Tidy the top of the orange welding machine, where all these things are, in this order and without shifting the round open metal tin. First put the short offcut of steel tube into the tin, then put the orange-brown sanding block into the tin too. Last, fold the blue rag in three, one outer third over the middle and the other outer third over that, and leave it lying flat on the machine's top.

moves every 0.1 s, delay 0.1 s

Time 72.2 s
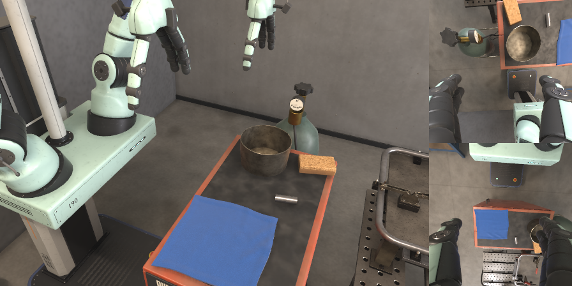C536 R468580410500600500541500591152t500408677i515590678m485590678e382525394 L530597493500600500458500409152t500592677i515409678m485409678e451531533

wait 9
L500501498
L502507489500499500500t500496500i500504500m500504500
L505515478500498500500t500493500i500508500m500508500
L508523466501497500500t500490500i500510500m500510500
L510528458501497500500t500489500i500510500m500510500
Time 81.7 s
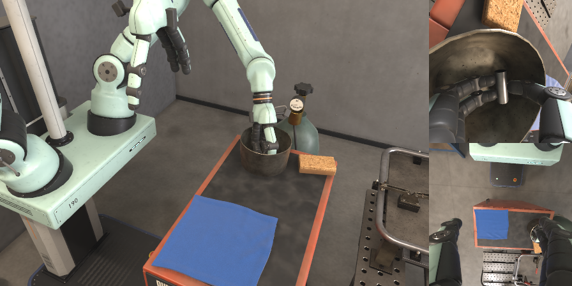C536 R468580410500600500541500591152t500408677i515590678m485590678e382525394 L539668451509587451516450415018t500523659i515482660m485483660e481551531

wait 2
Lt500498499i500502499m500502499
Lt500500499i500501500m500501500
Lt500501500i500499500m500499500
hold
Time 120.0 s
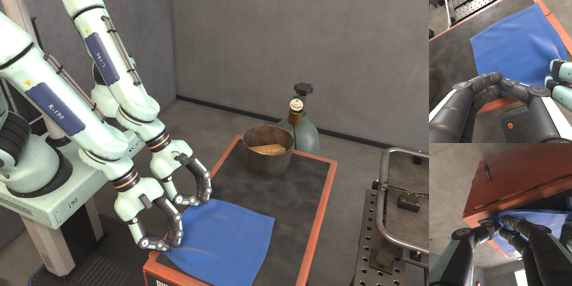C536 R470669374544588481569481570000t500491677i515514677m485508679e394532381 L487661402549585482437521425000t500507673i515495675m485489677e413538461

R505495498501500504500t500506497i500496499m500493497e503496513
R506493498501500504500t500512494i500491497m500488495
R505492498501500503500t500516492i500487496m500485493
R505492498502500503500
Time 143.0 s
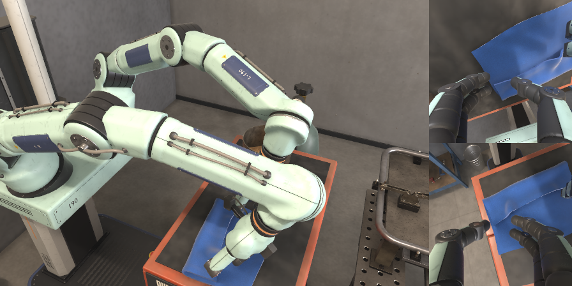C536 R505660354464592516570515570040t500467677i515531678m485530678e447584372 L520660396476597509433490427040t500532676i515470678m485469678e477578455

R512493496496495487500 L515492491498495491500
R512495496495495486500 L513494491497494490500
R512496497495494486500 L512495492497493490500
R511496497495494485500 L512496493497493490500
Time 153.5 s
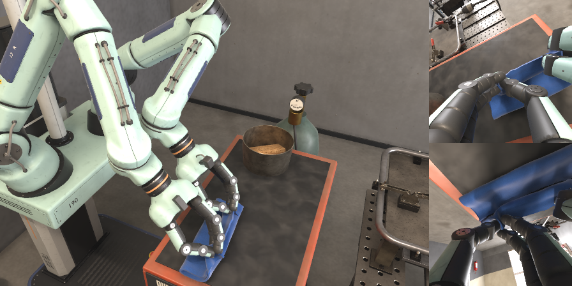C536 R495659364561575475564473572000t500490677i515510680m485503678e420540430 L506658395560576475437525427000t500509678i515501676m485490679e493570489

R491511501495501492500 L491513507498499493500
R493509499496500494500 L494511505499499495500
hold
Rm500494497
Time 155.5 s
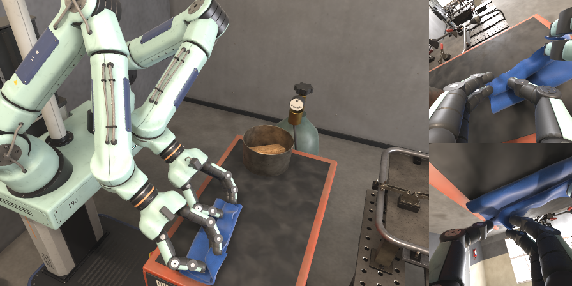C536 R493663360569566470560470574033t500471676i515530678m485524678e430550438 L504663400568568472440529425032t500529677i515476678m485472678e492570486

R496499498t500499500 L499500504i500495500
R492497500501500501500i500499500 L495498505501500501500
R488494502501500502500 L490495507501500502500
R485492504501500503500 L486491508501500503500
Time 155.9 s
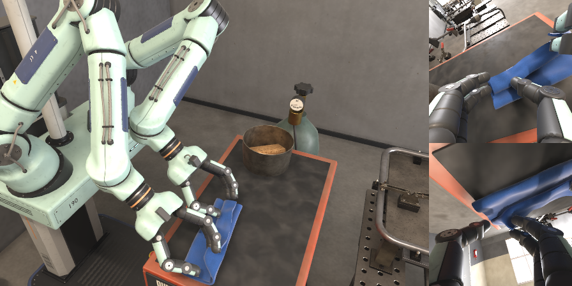C536 R490662360568567471561470573040t500468677i515531678m485530678e429548436 L501662402567569472440529426040t500532677i515470678m485470678e491568488

R484490505501500504500 L485488509502500504500
R483485505502501504500 L485485509502500504500
R483480505502500503500 L485481508501500503500
R485473502501500503500e459474495 L488474509501500503500
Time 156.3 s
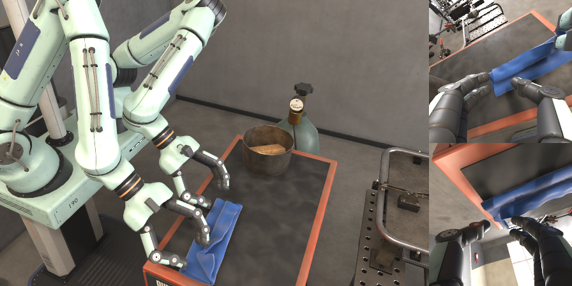C536 R483657361565570472563471573040t500468677i515531678m485530678e421542436 L496657405563573474438527426040t500532677i515470678m485470678e490565491

R488467499e452472490 L492466509
R491463496501501502500e447471483 L496462509501499502500
R493462495 L499462508
R496470495 L500471506
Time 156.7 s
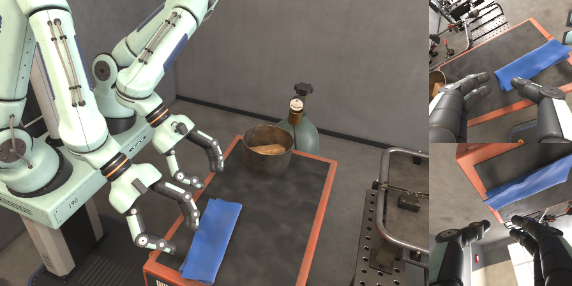C536 R478641361563573473563472572040t500468677i515531678m485531678e396527429 L493641409561575475438526426040t500532677i515470678m485470678e484554501

R498481497 L500482504
R499489498 L501489502
R500491498 L502491501
R499491499 L500491501
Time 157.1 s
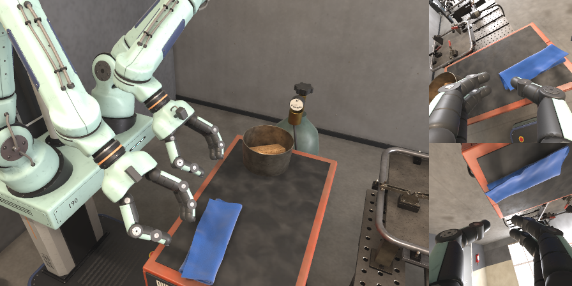C536 R477635360563573472564472572040t500468677i515531678m485531678e385524422 L493635411561575475438526426040t500532677i515470678m485470678e482551505

R499490499 L499491502
R498491499500500501500e479496480 L500491502e499498506
R498492499e480497482 L500490502
R499491498e484498487 L500491502501500501500
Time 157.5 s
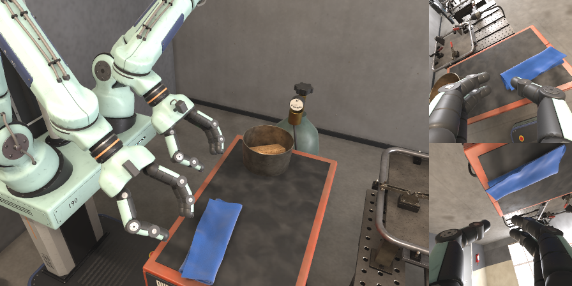C536 R477631359562573473564473572040t500468677i515531678m485531678e377522415 L493631411561575475438526426040t500532677i515470678m485470678e481550507

R500486497e496500511 L500488503
R499482497e507502535 L501484504
R498486500e509503534 L501487504
Re504502516 L500493502
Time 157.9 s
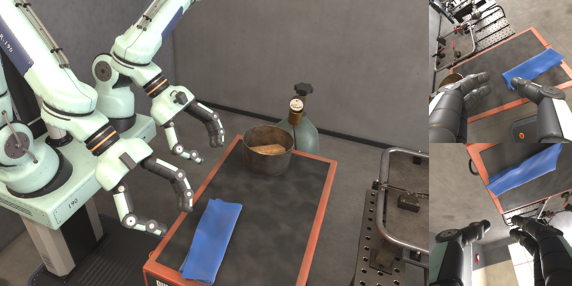C536 R476626358562573472564473572040t500468677i515531678m485531678e376522420 L493626413561576475437526426040t500532677i515470678m485470678e479548510

hold
hold
hold
hold
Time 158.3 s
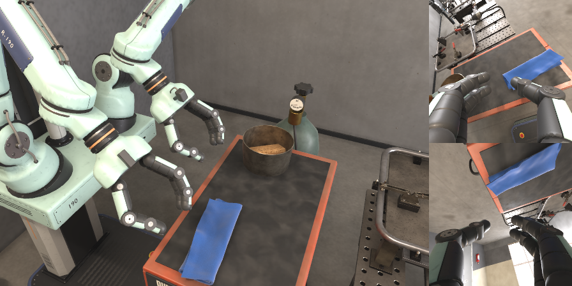C536 R476625358562573473564473572040t500468677i515531678m485531678e377523424 L493625413561576475437526426040t500532677i515470678m485470678e478548511

hold
hold
hold
hold
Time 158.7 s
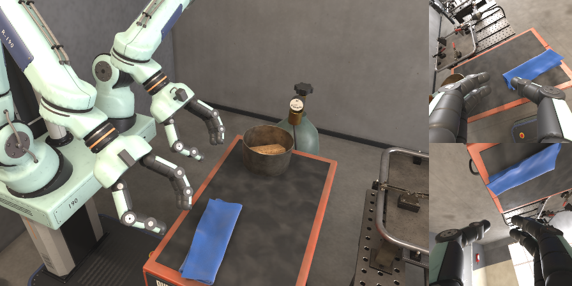C536 R476625358562573472564473572040t500468677i515531678m485531678e377523424 L493625413561576475438526426040t500532677i515470678m485470678e478548510

hold
hold
hold
hold
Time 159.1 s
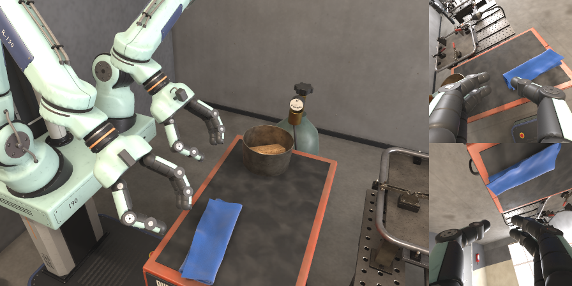C536 R476625358562573472564473572040t500468677i515531678m485531678e377523424 L493625413561576475437526426040t500532677i515470678m485470678e478548510

hold
hold
hold
hold
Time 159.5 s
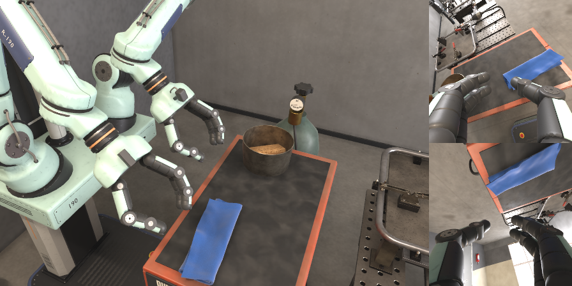C536 R476625358562573472564473572040t500468677i515531678m485531678e377523424 L493625413561576475437526426040t500532677i515470678m485470678e478548510

done
